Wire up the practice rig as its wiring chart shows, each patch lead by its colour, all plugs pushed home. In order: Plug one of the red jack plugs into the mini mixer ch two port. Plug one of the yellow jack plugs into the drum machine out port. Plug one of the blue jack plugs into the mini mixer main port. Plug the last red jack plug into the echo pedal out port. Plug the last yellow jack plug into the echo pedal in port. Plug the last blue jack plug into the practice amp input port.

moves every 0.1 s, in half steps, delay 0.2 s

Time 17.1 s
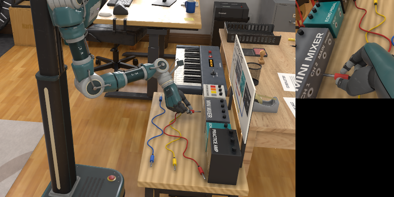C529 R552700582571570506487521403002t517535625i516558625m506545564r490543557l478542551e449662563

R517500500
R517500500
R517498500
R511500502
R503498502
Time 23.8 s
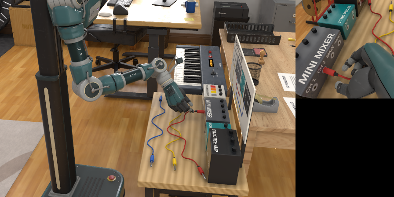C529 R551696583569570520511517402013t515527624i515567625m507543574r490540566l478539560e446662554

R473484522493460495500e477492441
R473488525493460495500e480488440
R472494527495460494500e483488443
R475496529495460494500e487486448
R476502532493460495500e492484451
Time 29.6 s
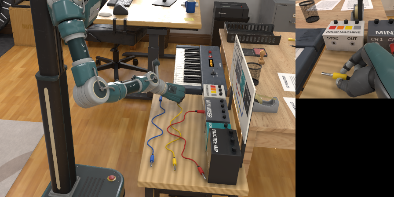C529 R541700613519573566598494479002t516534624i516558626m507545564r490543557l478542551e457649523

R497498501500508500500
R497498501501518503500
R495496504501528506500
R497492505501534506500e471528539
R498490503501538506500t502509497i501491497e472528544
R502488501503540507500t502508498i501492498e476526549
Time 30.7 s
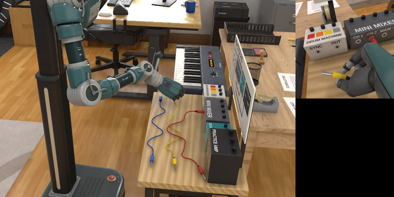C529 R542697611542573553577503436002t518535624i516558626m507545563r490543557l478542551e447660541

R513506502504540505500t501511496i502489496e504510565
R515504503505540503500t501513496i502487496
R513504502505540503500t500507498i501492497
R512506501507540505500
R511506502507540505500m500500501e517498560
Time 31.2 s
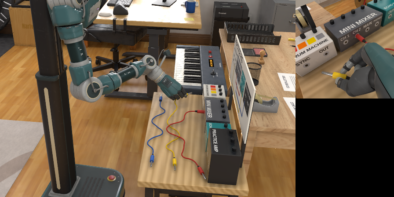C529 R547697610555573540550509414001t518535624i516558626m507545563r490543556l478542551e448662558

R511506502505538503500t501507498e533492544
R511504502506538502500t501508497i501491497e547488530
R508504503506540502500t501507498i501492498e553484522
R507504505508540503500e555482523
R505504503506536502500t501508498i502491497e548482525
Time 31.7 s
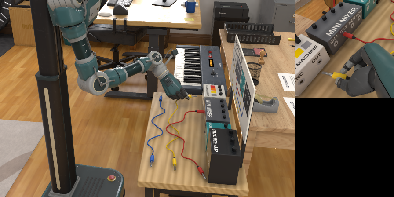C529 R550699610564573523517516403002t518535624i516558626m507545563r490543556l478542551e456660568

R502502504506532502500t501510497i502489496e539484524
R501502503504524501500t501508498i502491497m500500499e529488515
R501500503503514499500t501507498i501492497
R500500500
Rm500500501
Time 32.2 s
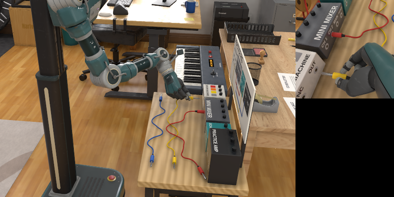C529 R552700610568573508490521403002t518535624i516558626m507545563r490543556l478542551e464657573

Rr500500501l500500501
hold
hold
R504500501e515494496
R513500499499502497500e523490494
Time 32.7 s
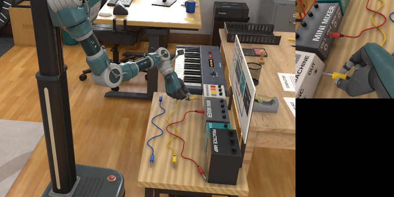C529 R552700610568573508489521403002t518535624i516558625m507545564r490543557l478542552e465657573

R518498498e526488494
R516498501e522490496
R514498500e522490496
R514498500e522488496
R514500500e522488496
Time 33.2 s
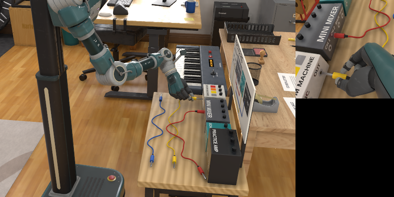C529 R556700610569572507488521403002t518535624i516558625m507545564r490543557l478542552e470654572

R514500500e521488497
R509500501
hold
Rt501509497i501490497r500500499
Rt502511497i502489497m500500499l501500499
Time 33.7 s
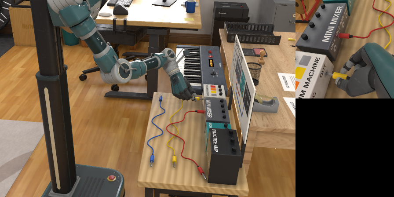C529 R559700609569572507488521403002t518535624i516558625m507545564r490543557l478542552e474652571

Rt501509497i501491497
Rt501502500i501497499m499500500l500501500
Rt500499500i500500499m500500501r500500501l500500501e510494492
R499500502t500498500i500501500
R497502501t500497500i500502500e512494489
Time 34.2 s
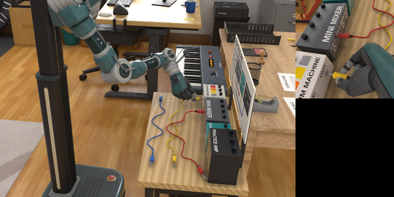C529 R559700610569572507488521403003t517534624i516559626m507545564r490542557l478542552e475652571

R487504501501500503500t500497500i500502500e508498488
R477504501t500496500i499504500e503500485
R471504504501498503500t500498500i499503500e497502486
R473504504m500500502r500500502l500499501e498500489
Rt499500500r500498503e500500493
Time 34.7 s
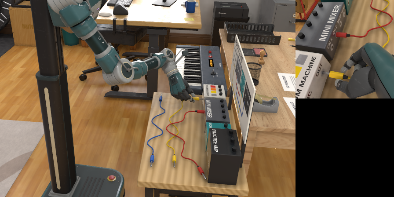C529 R555701610568573508489521403009t517530624i515563626m507545564r490542557l478542552e476651568

R493502500499500502500t498500500m499498505r500497504l501498504
Rm499499504r500498504l500499503
R498498503m500497505r500499503l501498503
Rm500499504r500500502l501499503
Rr500500502
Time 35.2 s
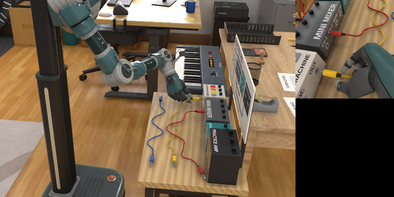C529 R553701610567574508489521403009t515530624i515564626m506543569r490540562l478539556e476651567

R500500500t500505500i501494500m500502504r500501503l500500503
Re509496497
R502500501i501493500
Rt500504500i501493500
R499498502t500504500i501494500
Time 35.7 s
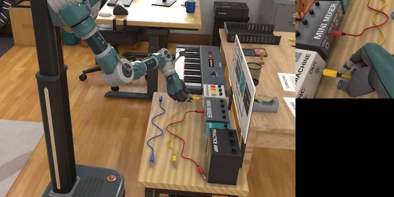C529 R553701610567574508489521403002t515534624i516558626m507544575r490540566l479539559e477651566

Rt500504500i501494499
Rt499501500i500496499
R499496502t500505498i501492497m500500499r500500499
R502496501t501510497i502488496m500500497r500500497l501501498
R506498502t501512496i502486495
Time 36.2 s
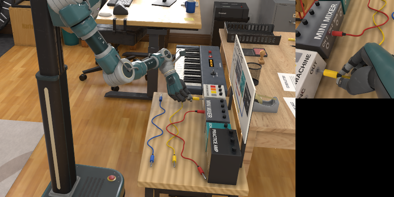C529 R554701610567574508489521403000t515536625i516554626m507544575r490541566l479539560e477651566

R512500501m500500497r500500497l501501497
R520498499t501512496i503486495m500500497r500500497e518488502
R526498498m500500497l500500498e522484500
R526500498m500500497r500500497l500500498
R528498498m500500497l500500498
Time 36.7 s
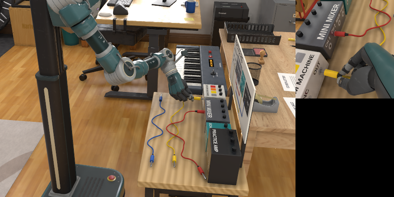C529 R556701610567574508489521403000t514538624i518554626m507544569r490541561l479540556e479649567

R531498497m500500497r500500497l500501498
R528498498e518486502
Rm500500497r500501498l500501498
R517496500
R507498500
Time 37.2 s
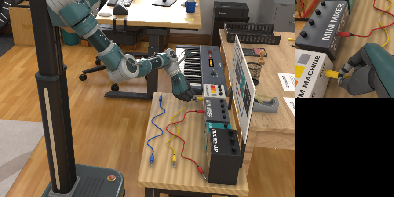C529 R559701609566574508488520403000t513538624i518554626m507544566r490541558l479541553e482647568

R501498503m500501498r499501499l500501498
R496498502
R496496502
Rr500501499
R498496503
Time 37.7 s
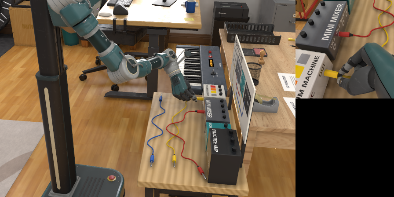C529 R559701609567574508488521403000t514538624i518553626m507545563r490542557l478542551e481648567

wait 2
R496498502t501509497i500487495m500500501r500500501l500500501
Rt501502499i499497498m500499505r500498503l501498502
R493498503t501493500i499509499m500498508r500498507l501497505
R491496503t501490500i498515500m500500506r500499505l501498508
R490494500t500490500i498513499m499500506r500499503l500499506
R494494498i498507500m500500502r500500502
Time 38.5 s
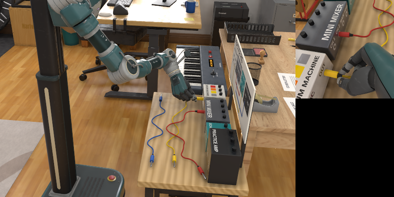C529 R558701610567574508489521403001t515535624i517557625m507543569r490541561l479539554e481648567

R492492497t500498500i500501499m500500502r500500502l500500502
R489488498498496499500i500499500m500500502r500500502
R483484496497484498500r500500502
R479480495498474496500r500500502e473518455
R471480493496466495500e454526447
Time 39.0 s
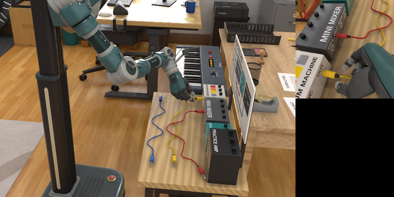C529 R556699609567573509491520402013t515527624i515567625m506544573r490541564l478539560e479649563

R464478492495462494500e443526445
R458480491492460494500e453516434
R455482491495460494500e465504423
R452486492495458494500
R450488492495458494500
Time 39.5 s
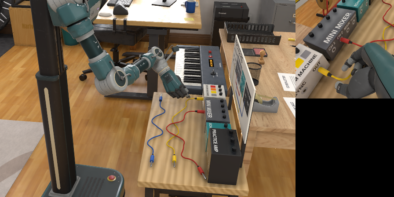C529 R548693608564572527523515404013t515527624i515567625m506544574r490541566l479539560e468654547

R450492492493460495500
R450496495495460494500
R452502496495460494500e484476428
R450504495495460494500
R453504495493460495500
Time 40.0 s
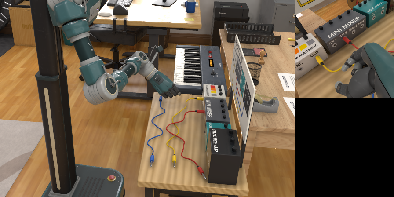C529 R535691606555570545556509418013t515527624i515567625m506544574r490541566l479539560e462650528

R453506497493458495500
R458510501495458494500
R463514501495460494500e495466451
R469514503493460495500
R477514506493460495500
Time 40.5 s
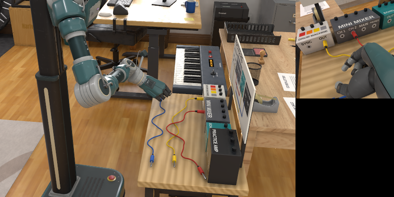C529 R522694606538571559584501445013t515527624i515567625m506544574r490541566l479539560e459643514

R483514508493458495500
R490514508495460494500
R496512509496462495500e522470479
R500510510495464497500
R503506507497474498500
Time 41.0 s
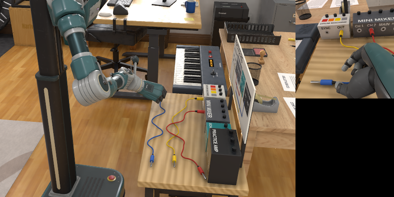C529 R518697607521573565597495474013t515527624i515567625m506544574r490541566l479539560e461636508

R501504506498484499500
hold
hold
hold
R502502508
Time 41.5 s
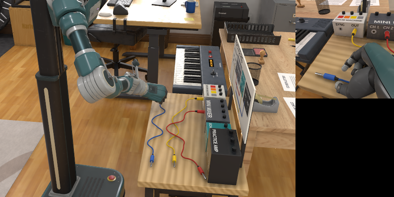C529 R518698608511574566599493491013t515527624i515567625m506544574r490541566l479539560e465633506

R503506517t500505499i500495499m500500499r500500499l500500499
R507514529498500499500t500501500i500499500m500500501r500499500
R511522537t500502500i500499500
R511530534t500505499i500495499m500500499r500500499l501500499
R508534524t500499500i499500500m499500500r500500501l501500500
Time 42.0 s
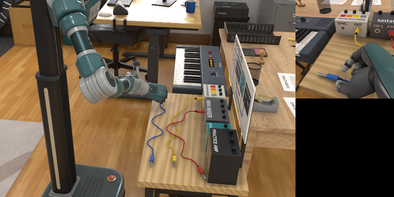C529 R519701613511574566599493491010t515529624i515565625m506543574r490540566l478539559e466636511

R503528514500500500500t500503499i500496499m500500499r500501500e505512518
R502520508t500497501i500503501m500500501r500500501l500500501
Rt500502500i500498500r500500499
R499504502t500506499i501494499m500500498r500500497l500500498
Rt498497501i500501500m500500501r500500501l500500501
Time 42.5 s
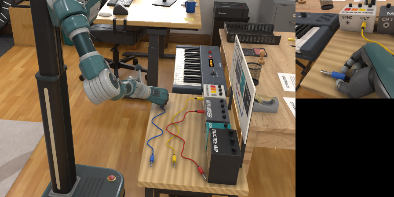C529 R521707617511574566599493491006t517532623i515563625m506543574r490540566l479539559e467640516

Rm500500501r500500501l500500501
Rt497497501i499502501l500500501
Rt498502499i500495499m500500498r500500499l500500499
R498502503t499504499i501493498m500500497r500500497l501500497
Rt499505499i501494498m500500497
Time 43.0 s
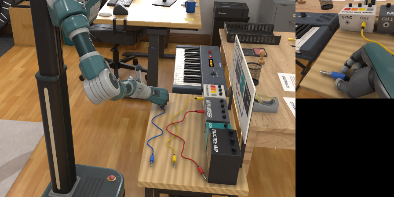C529 R521707616511574566599493491004t517533623i516560625m506543573r490540565l479539559e467640516

Rm500500497r500500497l501500497
Rm500500497r500500497
Rm500500497l500500498
Rm500500497r500500497l500500498
Rm500500497l500501498
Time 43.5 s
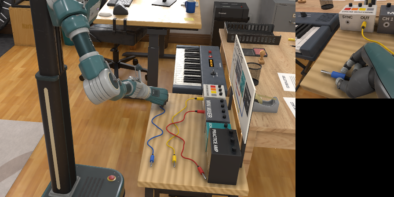C529 R521707617511574566599493491002t517534623i516559624m507544569r490540561l479539555e467640516

Rm500500497r500501498l500501498
Rm500500497
Rm500501498l500501499
Rr499501499l500501499
Rt499506498i501495499
R501496503t499511496i501490497r499501499
R501490503t500514496i502487496m500500499r500501499
R498478503t500511497i502489497l500501499
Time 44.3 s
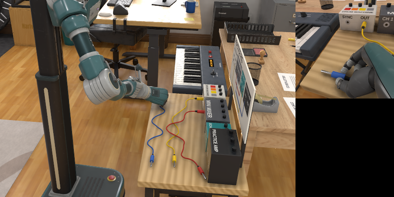C529 R521707617511574566599493491002t517534623i516559624m507545564r490541558l478541552e468640516

R496470502t501505499i501494499m500500499r500501498
R496468502t500503499i500496499r500501499
R498474503
R499486502t501506499i501494498
hold
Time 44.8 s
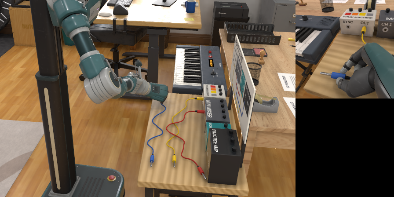C529 R520701617511574566599493491002t516535624i516558625m507545563r490543556l478542551e469638514

hold
hold
R498496499500508500500
R498492496501516503500e496504502
R496486492501526506500e492508504
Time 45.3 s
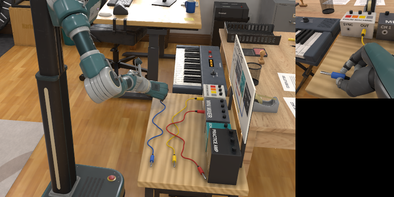C529 R521700617512574566599493489002t516535624i516558625m507545563r490543556l478542551e468638514

R499482487501534506500e486514507
R500480478500538507500e481516506
R504478469500540507500e481512504
R511478459501540506500t502509497i501492498e482508498
R514480451501540506500t502511496i501491497e485504494
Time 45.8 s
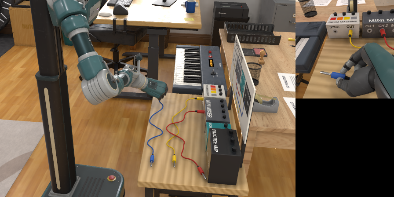C529 R521696612525575562594498465002t516535624i516558625m507545563r490543556l478542551e465640515

R517484446503538507500t502509497i501492498e484502492
R519488443504538505500t501509497i501490497e486500493
R523494441504538505500t500507498i501492497l500500499e489502495
R526498440504540505500t500505499i501493498e491502499
R529502443504540505500e494504501
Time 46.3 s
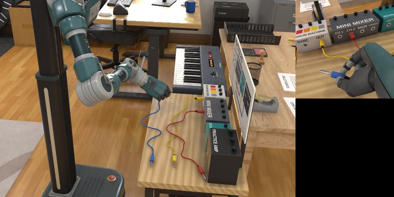C529 R526692598540575552576504435000t518536624i516558625m507545563r490543556l478542551e461641513

R531504444504540505500t500506498i501494498l501499501e497504505
R530506448505538503500t500507498i501493498e499508509
R533508452505538503500e502508511
R532512456505538503500e506512519
R533512462505540503500e499522530
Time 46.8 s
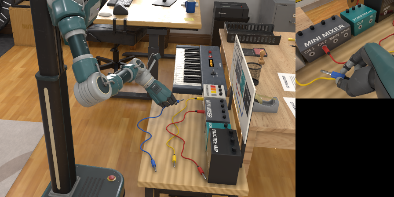C529 R536693582554575538546511412001t517536624i516558625m507545563r490543557l478541551e460643514

R531516468505540503500e485536543
R529516476506540502500t500508498i501492498e481542557
R524516482504538501500t500507498i501493498e486540560
R521512487504538501500t500509497i501491497e488538567
R517512492504536501500t501510497i502489496l500501500e489534570
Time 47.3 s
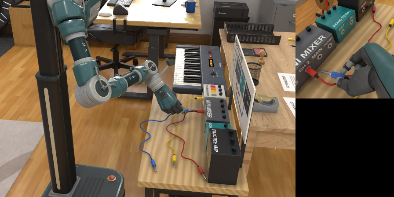C529 R544697573562575523517517403001t517536624i516558626m507545563r490543557l478541552e458651526

R512510496504534501500t500508498i501491497r500500499l500501499e491528566
R508508498504524501500t500506498i501493498e494520552
R506504499503514499500t500507498e495512533
R503502499
Rl500499501
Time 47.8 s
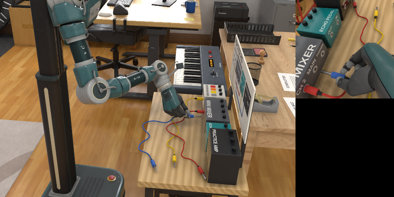C529 R548700571565575509490521403000t517536624i516558626m507545563r490543556l478542551e455657540

Ri501492498r500500501
hold
hold
R503498502
R508496503
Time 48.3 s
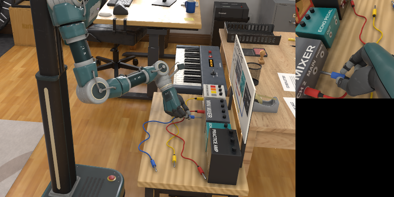C529 R548700571566575509489521403000t517536624i516558626m507545563r490543557l478541551e455657540

R512496501
R514498500
R514500500
R516500501
R516500501
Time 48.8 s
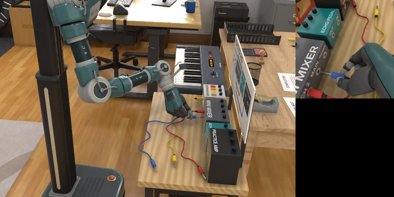C529 R551700571566575509489521403000t517536624i516558626m507545563r490543557l478541551e458657541

R516500501
R511500502
R506498502t501508498i501491497
Rt503510497i502489496r500500499
Rt503511496i502488495
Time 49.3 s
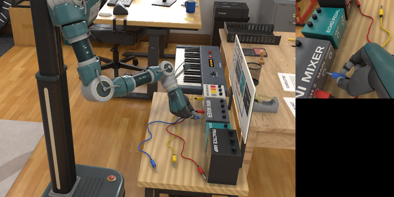C529 R554700571566575509489521403000t516536624i516558626m507545563r490543557l478541552e460656543

Rt502509497i501490496
R502500501t500503499i500497499
R501500503t500499500i500501500r500500501
Rt500498500i500502500
R498502503t501498500i500502500
R489504505t500497500i499502500
